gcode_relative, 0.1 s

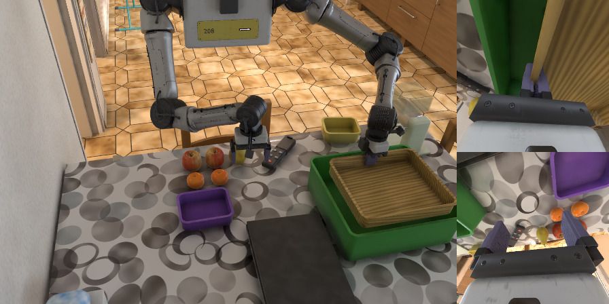R 447 33 221, 0 0 -100, 0 -100 0, 94. L 425 447 150, 0 0 -100, 99 11 0, 4. Camera 1446 -133 1083, -76 7 -64, 10 100 0

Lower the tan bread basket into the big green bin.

T2 G91 G1 X-0.5 Y-0.3 Z-21.7 A-0.1 B0.0 C-0.4 S0.2
